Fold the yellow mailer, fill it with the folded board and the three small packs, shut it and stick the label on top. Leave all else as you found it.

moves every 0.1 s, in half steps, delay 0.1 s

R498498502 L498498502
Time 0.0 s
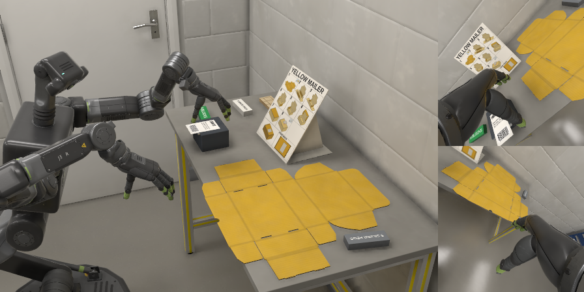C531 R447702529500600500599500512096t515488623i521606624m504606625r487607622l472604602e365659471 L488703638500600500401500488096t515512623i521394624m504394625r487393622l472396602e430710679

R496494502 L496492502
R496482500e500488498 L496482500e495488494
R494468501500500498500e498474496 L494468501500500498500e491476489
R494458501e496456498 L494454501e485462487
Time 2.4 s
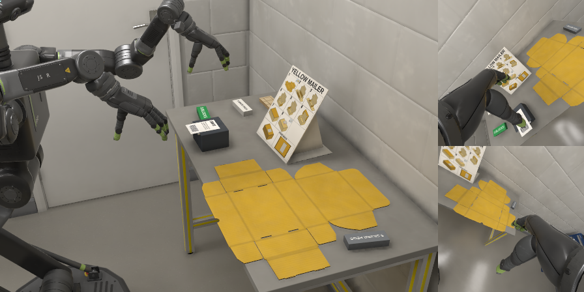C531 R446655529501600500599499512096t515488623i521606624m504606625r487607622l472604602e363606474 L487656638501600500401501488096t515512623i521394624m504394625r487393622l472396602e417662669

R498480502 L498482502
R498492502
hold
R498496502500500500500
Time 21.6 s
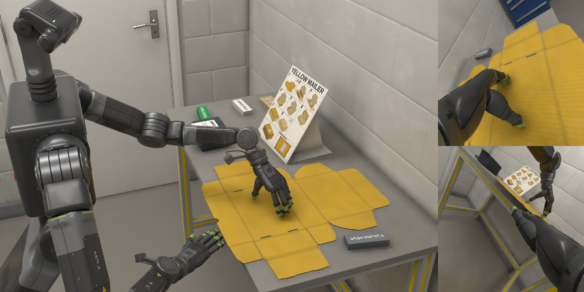C531 R479769531525588539548453574028t556604574i526641600m504653602r482645598l460623585e433710424 L533745569499600500433499574096t515512623i521394624m506395625r487393622l472396602e443695604

Lm498498500
Lm497498500
hold
hold
L498508504m497498501
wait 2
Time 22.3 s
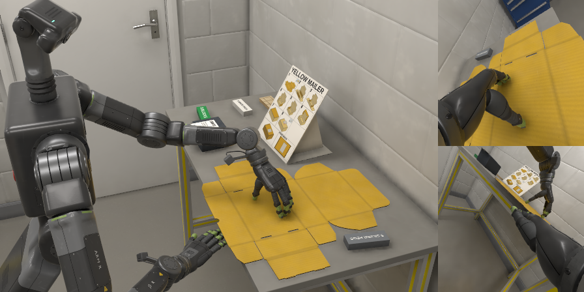C531 R480769531526588539548453574028t556604574i526641600m504653602r482645598l460623585e434710425 L533746569500600500433500574096t515512623i521394624m504393625r487393622l472396602e443695604

hold
L498510504
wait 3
R502496500 Lm498500500
R502490500498498500500
R502482500
R502476500 L498508504m498500501
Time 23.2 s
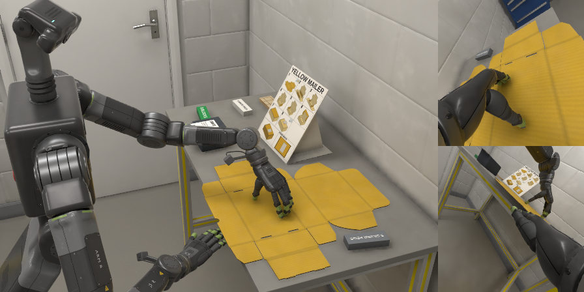C531 R480768531525588539547453575028t556604574i526641600m504653602r482644598l460623585e435709425 L533746569500600500433500574096t515512623i521394624m504393625r487393622l472396602e443695604

R504470502498500502500r500501499
R506466503496500502500e543470490
R510462503496500502500
R512464503496500502500r499502497 Lm500501501
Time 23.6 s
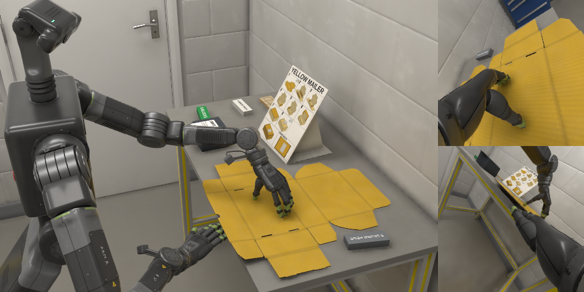C531 R480762531524590538548455576028t556604574i526641600m504653602r483643599l461622585e441705423 L533745569500600500433500574096t515512623i521394624m503392625r487393622l472396602e443695604

R516464504496500502500r499503497l499500500
R521464508496500502500r499503496 Lt501500500m501502501
R525466510496500502500r498503496 L494512503m502503501
R525468510496500502500
